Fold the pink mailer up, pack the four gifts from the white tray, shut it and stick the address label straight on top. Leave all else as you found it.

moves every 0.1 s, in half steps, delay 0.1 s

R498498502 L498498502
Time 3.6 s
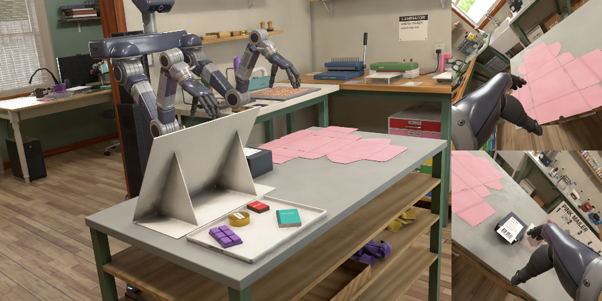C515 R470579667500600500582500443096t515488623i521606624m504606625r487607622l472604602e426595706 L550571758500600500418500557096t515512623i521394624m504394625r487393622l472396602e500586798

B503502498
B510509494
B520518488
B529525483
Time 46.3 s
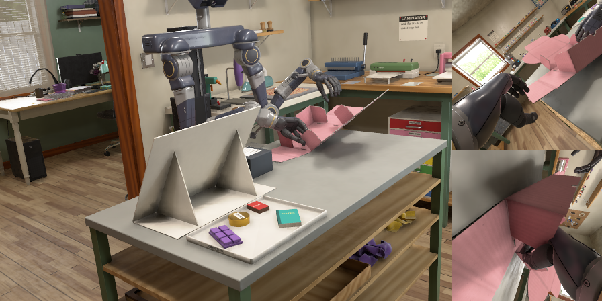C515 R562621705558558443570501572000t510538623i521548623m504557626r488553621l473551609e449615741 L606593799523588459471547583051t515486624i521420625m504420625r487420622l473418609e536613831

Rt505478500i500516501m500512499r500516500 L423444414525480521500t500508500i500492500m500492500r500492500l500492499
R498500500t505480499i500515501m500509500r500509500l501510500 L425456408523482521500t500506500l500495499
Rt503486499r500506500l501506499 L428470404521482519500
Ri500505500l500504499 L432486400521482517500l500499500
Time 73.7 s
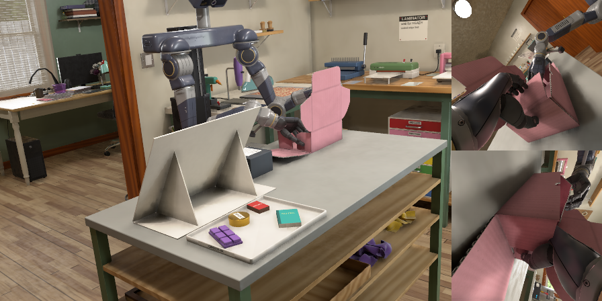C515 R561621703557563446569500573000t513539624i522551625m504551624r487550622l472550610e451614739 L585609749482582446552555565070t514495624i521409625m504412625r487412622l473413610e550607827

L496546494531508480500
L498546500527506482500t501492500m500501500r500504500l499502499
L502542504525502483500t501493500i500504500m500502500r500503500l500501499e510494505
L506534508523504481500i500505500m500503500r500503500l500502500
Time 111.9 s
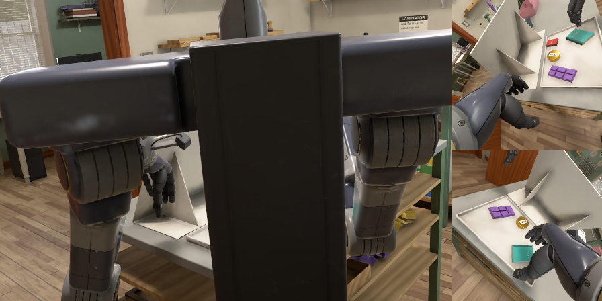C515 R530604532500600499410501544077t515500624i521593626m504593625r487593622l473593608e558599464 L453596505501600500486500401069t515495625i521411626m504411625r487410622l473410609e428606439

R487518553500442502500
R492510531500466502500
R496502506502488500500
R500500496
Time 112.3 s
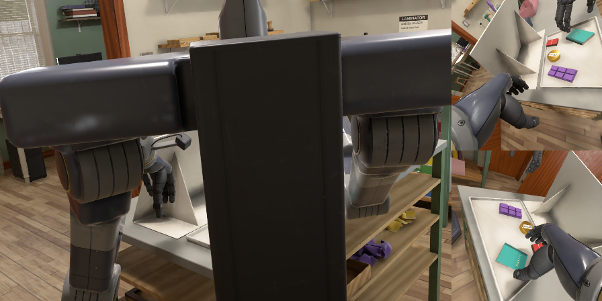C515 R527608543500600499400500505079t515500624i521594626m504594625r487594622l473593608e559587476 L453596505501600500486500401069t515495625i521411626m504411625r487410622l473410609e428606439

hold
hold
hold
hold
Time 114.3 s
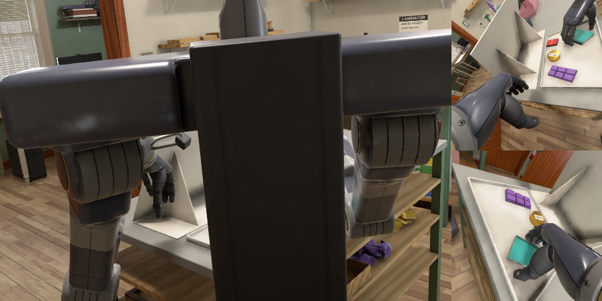C515 R527625541500600500401500510079t515500624i521594626m504594625r487594622l473593608e559595469 L453595505501600500486500401069t515495625i521411626m504411625r487410622l473410609e428606439

Rt500512500i500489500m500488500l500488501
Rt500511500i500489500m500488500r500488500l500490500
Rt500510500i500489500m500488500r500488500l499492499
Rt500499500i500492500m500495500r500500499l499499500
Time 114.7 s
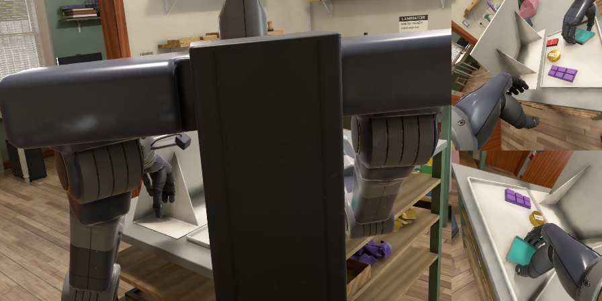C515 R527625541500600500401500510056t515511625i521581626m504582625r487582622l473579609e559595469 L453596505501600500486500401069t515495625i521411626m504411625r487410622l473410609e428606439

Rt500507500i500499500m500501500r500499500
R502500498t500515498i500499499m500501499r500499500
Rt500522497i500497499m500500499r500498500
R500498498t500518498i499494499m500497499
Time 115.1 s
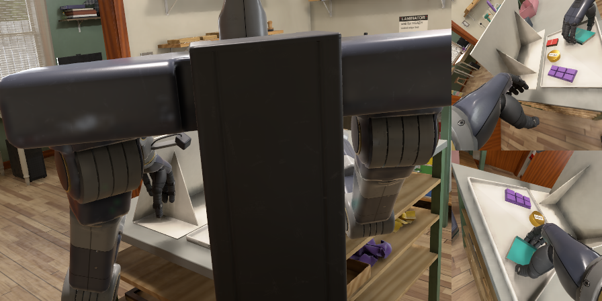C515 R528625541500600500401500511054t516512624i521581625m504582625r487581622l472579609e559595469 L453595505501600500486500401069t515495625i521411626m504411625r487410622l473410609e428606439

R500494498t499518498i499489499m501493499l500498500
R500486500t499517498m501492499
R500478500i500489499
R502462498
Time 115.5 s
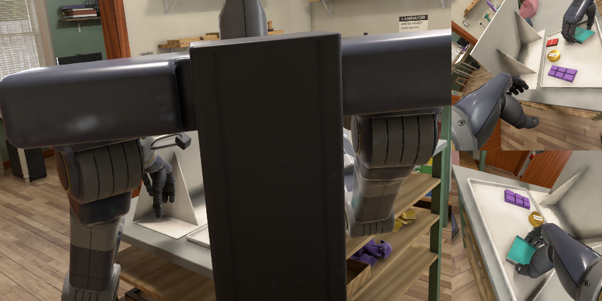C515 R528624541500600500401500511053t515513624i521580625m504581625r487582622l472577609e559595469 L453596505501600500486500401069t515495625i521411626m504411625r487410622l473410609e428606439

R502454498
R502470498
hold
R500498498
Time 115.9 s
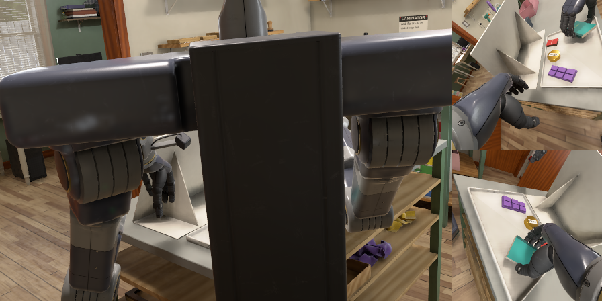C515 R528617541500600500401500511053t515512624i521580625m504581625r487582622l472577609e559593471 L453595505501600500486500401069t515495625i521411626m504411625r487410622l473410609e428606439

hold
R500492496500502500500 L506500502500504500500t500501500i500499500m500499500r500499500l500498499
R501462490500510500500 L531512520500528500500
R503432480500520500500 L558522541500554500500t500501500l499497499
R506436470500532500500 L571526544500562500500
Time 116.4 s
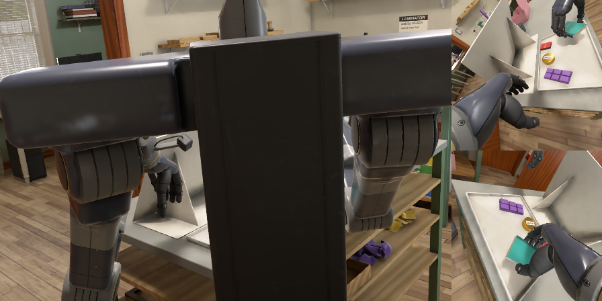C515 R528611540500600500401500516053t515512624i521580625m504581625r487582622l472577609e559593471 L458597509501600500471500404071t515496625i521411626m504410625r487410622l474411609e428606440

R510456459500542500500 L572526538502564500500t500501500i500499500m500499500r500499500
R515470451498550500500 L574526536502566500500
R517478447498556500500 L574528538502566498500
R517482445500558500500t498518497i500491499m500494499r501496500 L572528540502564498500
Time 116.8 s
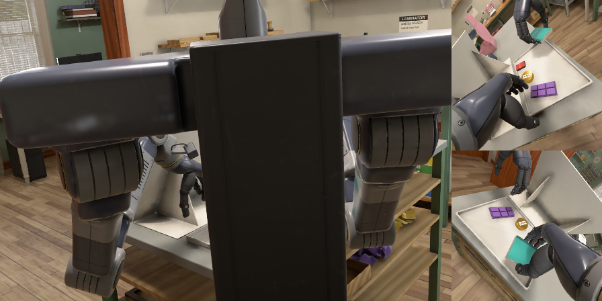C515 R531602531500600500413500549053t515512624i521580625m504581625r487582622l472577609e558599465 L474604518500600499429499430072t515497625i521410626m504409625r487409622l472408608e428602447

R519480445500558500500 L566522540502560498500
R519480443500558500500 L541512524502538498500
R517480441498558500500 L514502507
R513478441498558500500
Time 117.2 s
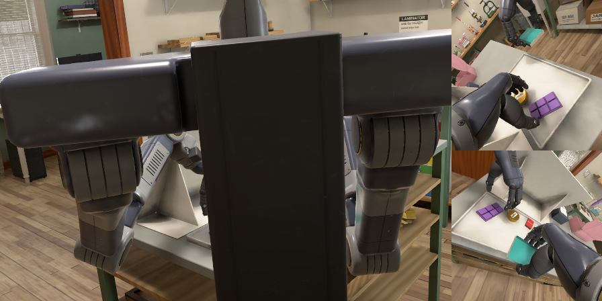C515 R535598519500600500443500582053t514512624i521580625m504581625r488582622l472577609e556606454 L485608525501600499409500459073t515497625i521410626m504409625r487409622l472408608e430595458

R511478445500554498500
R508486465500532498500
R501496490498510500500
R500500500
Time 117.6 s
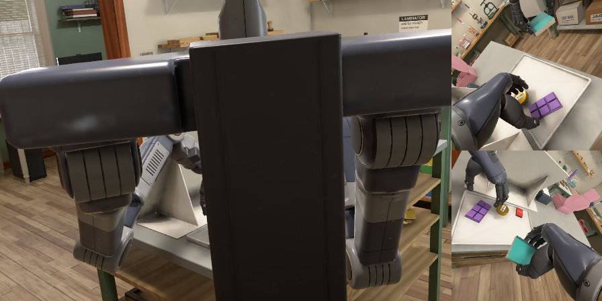C515 R537594510500600501472499596053t514512624i521580625m504581625r488582622l472577609e554609448 L485608525501600500409501458073t515497625i521410626m504409625r487409622l472408608e431595458

L500500498
hold
Rt501518497
L500498496
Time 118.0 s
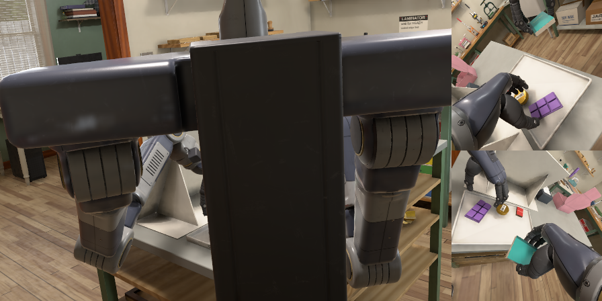C515 R537595510500600500472500596053t514512624i521580625m504581625r488582622l472577609e554609448 L485608525501600500409501458073t515497625i521410626m504409625r487409622l472408608e431595458

R500498498 L500498496
hold
hold
L500528498500500502500
L500558500498502504500
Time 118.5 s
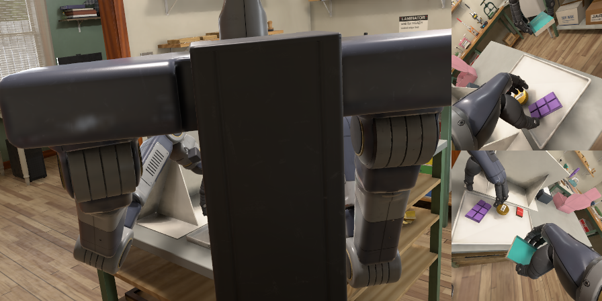C515 R537594510500600499472500596053t515512624i521580625m504581625r488581622l472577609e554609448 L485608525501600500409501458073t515497625i521410626m504409625r487409622l472408608e430595457

L498562500498502504500
L498552500500502504500
L498544498
L500534498
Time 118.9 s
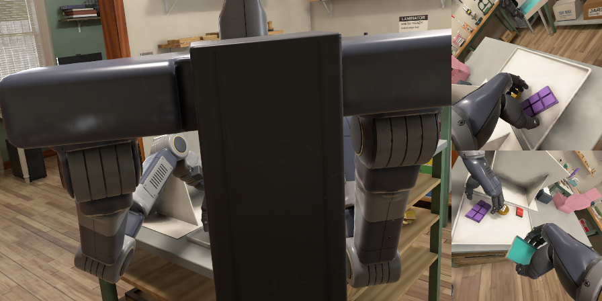C515 R537594510500600500472500596053t515512624i521580625m504581625r488581622l472577609e554609448 L485620525498600499409497460073t515497625i521410626m504409625r487409622l472408608e432598454

L498518498
hold
L500500498
Lt500497500i500502500m500504500r500504500l500504501
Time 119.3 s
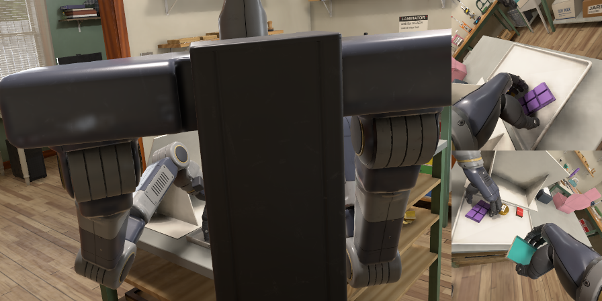C515 R537594510500600500472500596053t515512624i521580625m504581625r488581622l472577609e554609448 L484625525498600499408498460073t515497625i521410626m504409625r487409622l472408608e432600452

Lt500489500i500510500m500512500r500512500l500512501
Lt500489500m500512500r500512500l500512501
Lt500490500i500510500m500512500r500512500
Lt500490500i500510500m500505500r500505500l500508499
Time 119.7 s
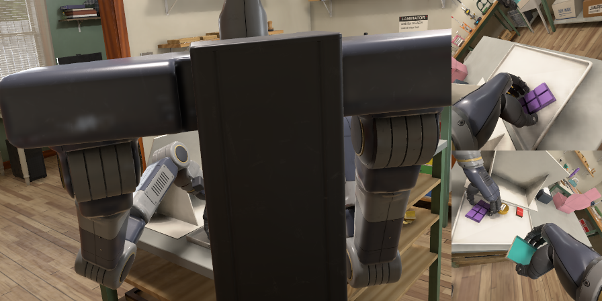C515 R537594510500600500472500596053t515512624i521580625m504581625r488581622l472577609e554609448 L485625525498600499408498460053t515487625i521419626m504420625r487420622l473420610e432600452

Li500505500m500505500r500505500l500503500
Lt500503500i500506500m500501500r500504500l500503500
Lt501495499i500504499m500503499r500505500l500503500
hold
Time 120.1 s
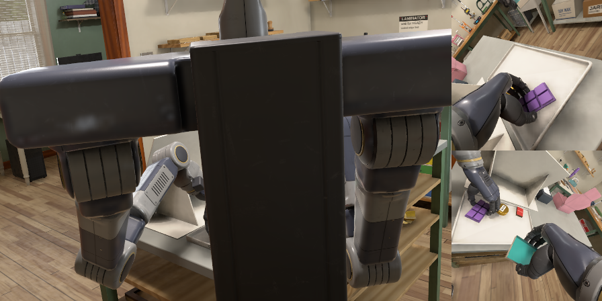C515 R537594510500600500472500596053t515512624i521580625m504581625r488581622l472577609e554609448 L485625525498600499409498460046t515485625i521424626m504424626r487426622l473424609e432600452

L500498498t501491498i500503499m500503499r500504500l500504500
L500494496t500491499m500503500r500501500
L500486496i500504500r500502499
L500476498
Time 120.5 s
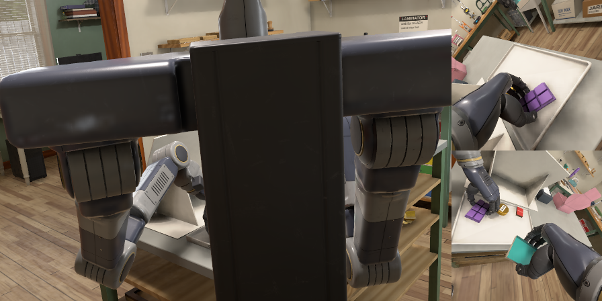C515 R537594510500600499472500596053t515512624i521580625m504581625r488581622l472577609e554609448 L484624525498600499408497460043t516483624i521425625m504425625r487427622l473429609e432600452

L500462498t499494499
L500454496t499493499e491482519
L500468496t499491498i500504499
Lt499488498i500506499m500504499l500502500
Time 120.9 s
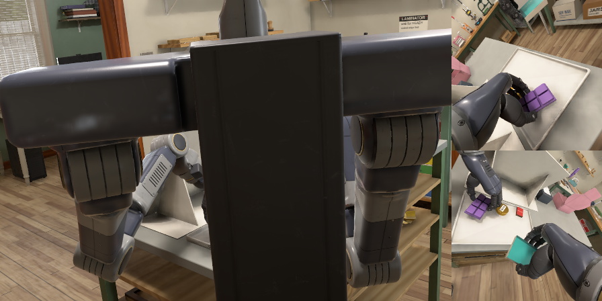C515 R537594510500600500472500596053t515512624i521580625m504581625r488581622l472577609e554609448 L484616525498600499408498460042t516483624i521426626m504426625r487428621l473429609e431598455

Lt499487498m500505499
Lt499486498i500507499
Lt500485498
Lt500484497i499508499m500505499
L502498500t500483497m500506499
Lt500484497
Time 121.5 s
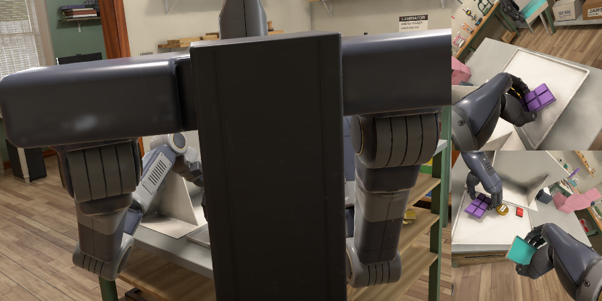C515 R537594510500600500472500596053t515512624i521580625m504581625r488581622l472577609e554609448 L484616525498600499409497460041t515482624i521426626m504426625r487427622l473431609e431597455

Lt500486497m501505499
Lt499488498i500507498m501503499
Lt499489499i500506499
Lt499490499m500502500
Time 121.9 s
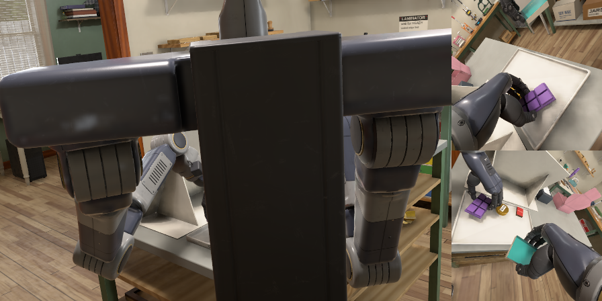C515 R537594510500600500472500596053t515512624i521580625m504581625r488581622l472577609e554609448 L485616525498600499409497460040t515482624i521426625m504428625r487427622l473431609e431597455

R500498496 L494480494500494500500
R500498492 L483444487500482500500
R502498492 L473428478500468498500t500491498i500505499r501502500
L462438466500458498500
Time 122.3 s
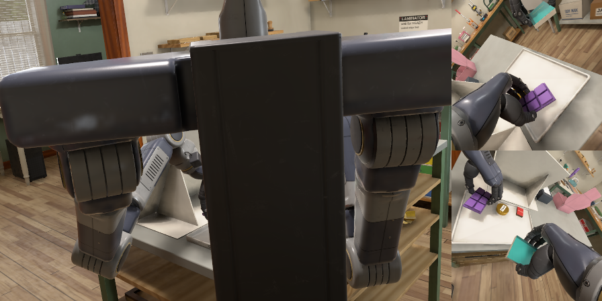C515 R537594509500600500472500596053t515512624i521580625m504581625r488581622l472577609e554609448 L482608523498600499413498451041t515482625i521426626m504428625r487427621l473431609e430596455

R500498496 L452456459500450500500t500492499i500504500
L441468457502444500500i500504499
L437476455502440500500t500489498i500505499
L437480451500438500500t500489499m500503499
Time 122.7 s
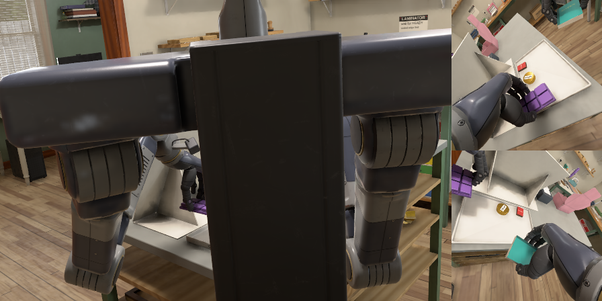C515 R537594509500600500472500596053t515512624i521580625m504581625r488581622l472577609e554609448 L471599515500600500439500421041t515483624i521426626m504427626r488428622l473431609e428601449

L437482451500438500500
L439480451500438500500
L454482461500452500500
L479492481t500490498
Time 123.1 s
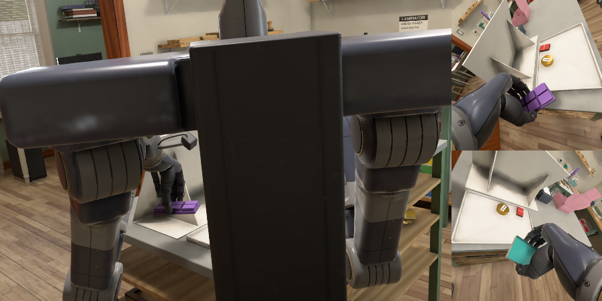C515 R537594509500600500472500596053t515512624i521580625m504581625r488581622l472577609e554609448 L457595504501600501482501402041t515482625i521426625m504427626r488428622l473431609e429606440

L496500494498496502500
L502500498t500491498i500504499
hold
R500498498502500500500 Lt500488498i500505499
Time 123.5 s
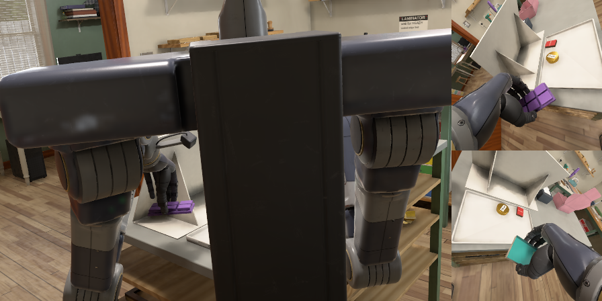C515 R537594509500600499472500596053t515512624i521580625m504581625r488581622l472577609e554609448 L456594503500600500487500401041t515483624i521426625m504427625r488428622l473431609e429606440

Lt501485498i500506499m500504499r500502499
Lr500503499 B500504497
B499511492
Lt500486498r500502500 B498520486
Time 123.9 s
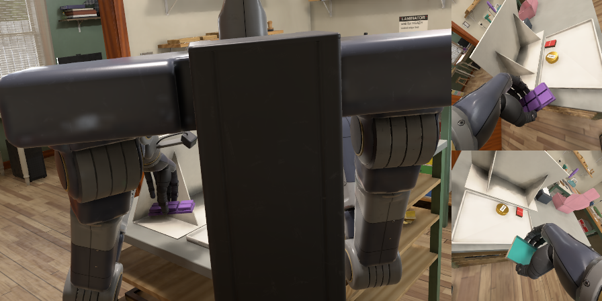C515 R537594509500600500473500596053t515512624i521580625m504581625r488581622l472577609e554609447 L456594503500600500486500401041t515482624i521426625m504427625r488428621l473431609e428606440

L494500498500500498500 B498528481
Lt499488498 B498535476
B498542471
L498498498t499489498i500505500 B498548466
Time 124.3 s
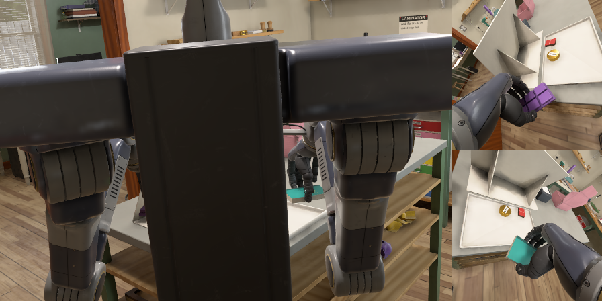C515 R531594504500600500479500598053t515512624i521580625m504581625r488581622l472577609e545609443 L449594504500600500480500402041t515482624i521426625m504427626r488428622l473431609e419606442

B498553462
B497557460
Rt499518498r500496499 Lt500490498 B497561457
Lt500490499m500503499 B497565455
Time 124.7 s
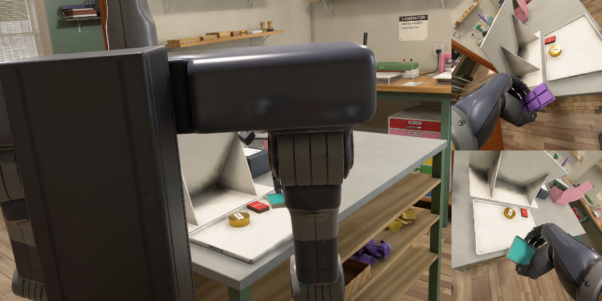C515 R520594498500600500491500600053t515512624i521580625m504581625r488581622l472577609e527609436 L439594508500600500468500405041t515482624i521426626m504427626r488428622l473431609e402606450

L498500498t500491499i500504499 B498567453
B498567452
B497567452
B497567454
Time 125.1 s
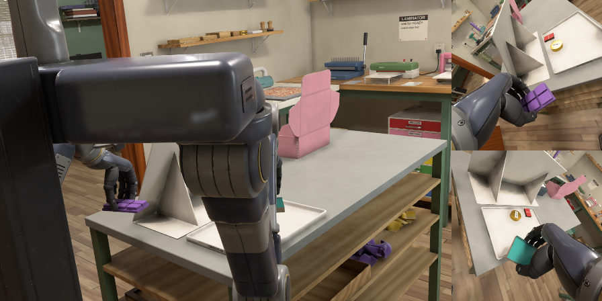C515 R505594492500600500506500600053t515512624i521580625m504581625r487581621l472577609e504609429 L426594514501600500454500411041t515483624i521426625m504427625r488428622l473431609e382606461

Lt500489498 B498565455
Lt500488498i500505499 B498562456
Lm500504499 B497558459
B497554462
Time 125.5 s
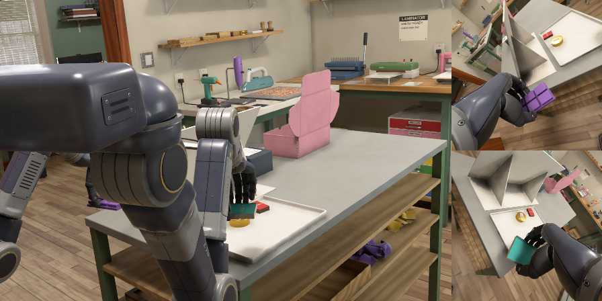C515 R490594489500600500519500598053t515512624i521580625m504581625r487581621l472577609e480609426 L415594521501600500442500418041t515482624i521426625m504427625r488428622l473431609e364606476

B498548466
B498542471
B498536475
R504500496 B498528480
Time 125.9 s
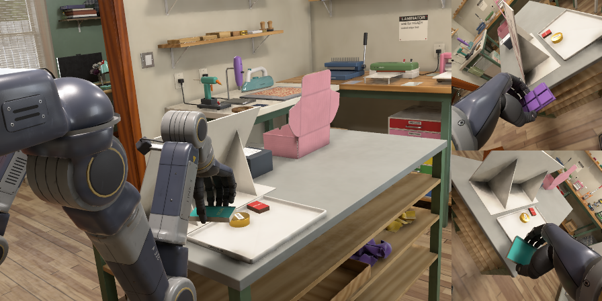C515 R479594488500600500529500596053t515512624i521580625m504581625r487581621l472577609e461609427 L407595528501600500434500424041t515482624i521426625m504427625r488428622l473431609e351606488

B499520485
B499513491
hold
B500505497
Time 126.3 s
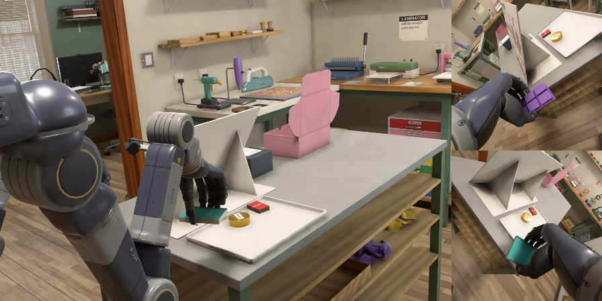C515 R475594487500600500533500594053t515512624i521580625m504581625r487581621l472577609e453609427 L405595530501600500431500427041t515482624i521426625m504427625r488428622l473431609e346606494

B500512492
B500521486
B501530481
B501538476
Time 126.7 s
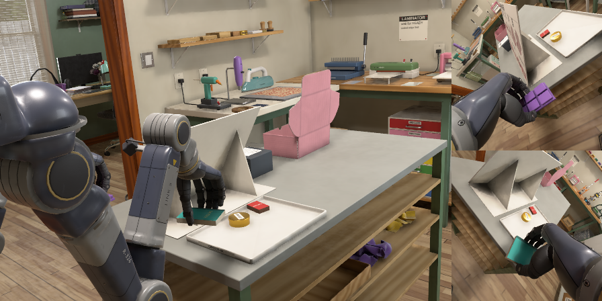C515 R472594487500600501536500593053t515512624i521580625m504581625r487581621l472577609e449609428 L404594532500600500429500429041t515482624i521426625m504427625r488428622l473431609e344606497

B502545472
B502551468
B502556464
B503560461
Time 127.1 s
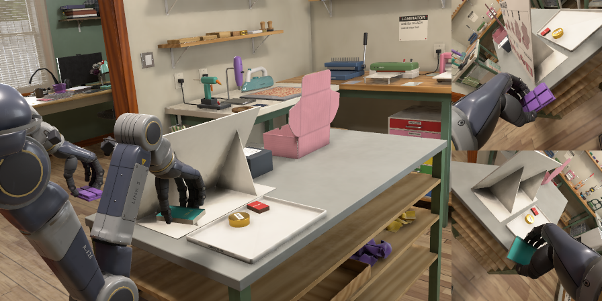C515 R461594491500600500544500590053t515512624i521580625m504581625r487581621l472577609e434609434 L397594542500600500423500436041t515482624i521426625m504427625r488428622l473431609e335606511

B503563459
B503565458
B503566458
B504565459
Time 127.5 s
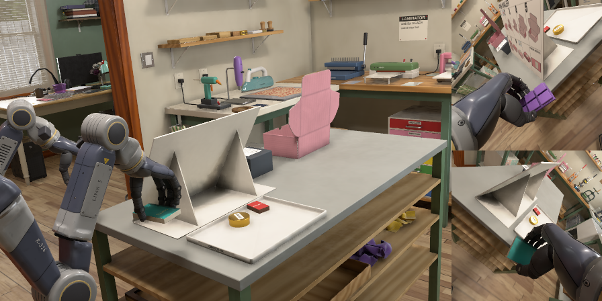C515 R447594497500600500556500583053t515512624i521580625m504581625r487581621l472577609e413609443 L390594555500600500415500447041t515482624i521426625m504427625r488428622l473431609e325606533

B503564459
B503561461
B503557463
B502552467
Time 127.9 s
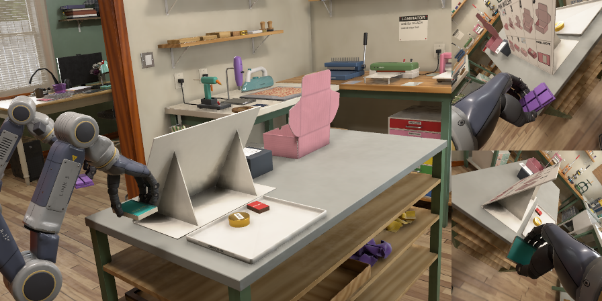C515 R434594505500600500565500576053t515512624i521580625m504581625r487581621l472577609e393609455 L384594570500600499409500458041t515482624i521426625m504427625r488428622l473431609e317606556

B501546471
B501539475
B501531479
B501523485
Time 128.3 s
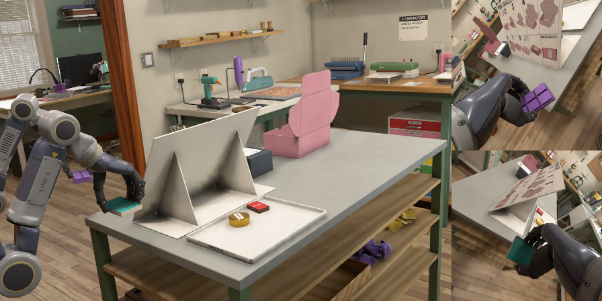C515 R425594511500600500572500570053t515512624i521580625m504581625r487581621l472577609e380609466 L382595580500600499406500466041t515482624i521426625m504427625r488428622l473431609e314606573

B501515491
B500507496
B500504497
Lt499488498r499502499 B500509493
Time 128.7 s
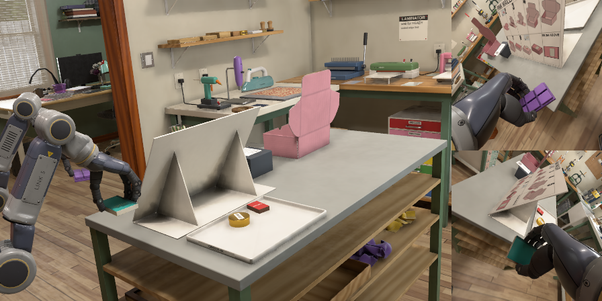C515 R423594513500600500574500568053t515512624i521580625m504581625r487581621l472577609e376609470 L382595583500600499405500468041t515482624i521426625m504427625r488428622l473431609e313606579

B501517487
B502525481
B502532476
B503539472
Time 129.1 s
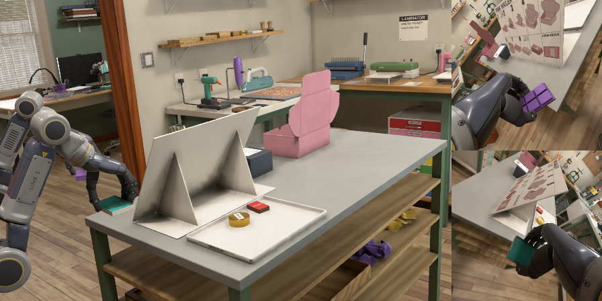C515 R420594515500600500577500563053t515512624i521580625m504581625r487581621l472577609e370609475 L382594588500600500404500474041t515482624i521426625m504427625r487428621l473431609e313606588

B504544467
B504549462
B504554459
B505559456
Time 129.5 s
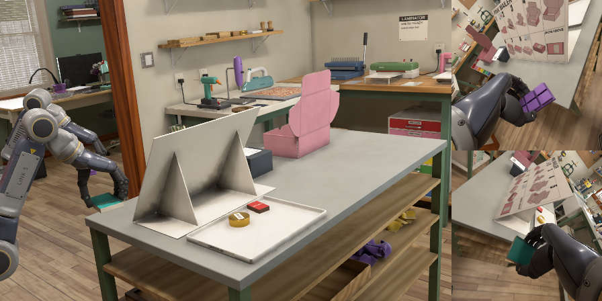C515 R414594520500600500583500556053t515512624i521580625m504581625r487581621l472577609e361609484 L383594596500600500401500483041t515482624i521426625m504427625r487428621l473431609e314606601

B506562454
B506565452
Rt501519498i500492500 B506567450
B506567449
